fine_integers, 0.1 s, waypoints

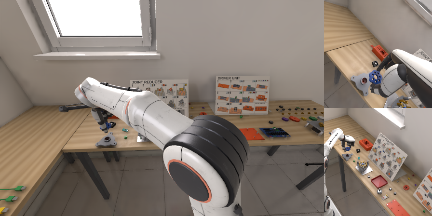R 548 439 135, 0 0 -100, 95 30 0, 33, tips 21 29 177, 21 103 178, 9 64 89, -14 60 80, -31 59 73. Base. Camera 29 154 586, 83 -4 -56, -5 -100 0
54812,43913,13465,18588,25319,6,3317,2124,2878,17652,2127,10259,17816,929,6391,8946,-1431,6001,7991,-3091,5896,7259,0,0,0

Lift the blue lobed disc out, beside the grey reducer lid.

54573,45208,9602,18679,25319,122,1767,2153,4109,17458,2265,9100,17605,929,6336,8971,-1462,6041,7947,-3025,5875,7302,-7,10,1
